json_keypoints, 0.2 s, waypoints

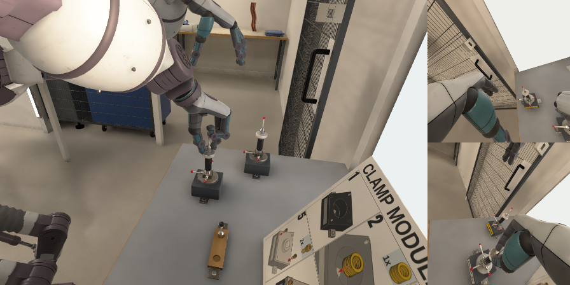R 713 -157 153, 0 0 -100, 95 31 0, 4, tips 23 41 153, 24 75 155, 9 55 87. L 774 14 335, 0 0 -100, -100 0 0, 119, tips 21 14 152, 30 -130 154, 6 -130 154. Base. Camera 582 -694 496, 22 83 -52, 97 -24 3
{"right": {"points": [713.6, -157.6, 273.3, 701.9, -160.8, 153.3, 724.6, -153.4, 153.3], "thumb": [22.6, 40.7, 153.5], "index": [24.2, 74.8, 154.9], "middle": [8.8, 55.2, 87.0]}, "left": {"points": [774.1, 13.9, 454.6, 704.6, 13.9, 334.6, 843.6, 14.0, 334.6], "thumb": [21.4, 13.5, 151.9], "index": [29.9, -129.6, 153.6], "middle": [5.8, -130.1, 154.5]}, "base": [0.0, 0.0, 0.000]}

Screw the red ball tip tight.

{"right": {"points": [714.3, -157.4, 273.5, 704.2, -159.2, 153.5, 723.3, -153.1, 153.5], "thumb": [6.8, 45.8, 152.8], "index": [37.8, 70.4, 154.2], "middle": [8.8, 55.1, 86.7]}, "left": {"points": [774.3, 14.0, 454.5, 704.7, 14.0, 334.6, 843.7, 14.1, 334.5]}, "base": [0.3, -1.0, 0.000]}
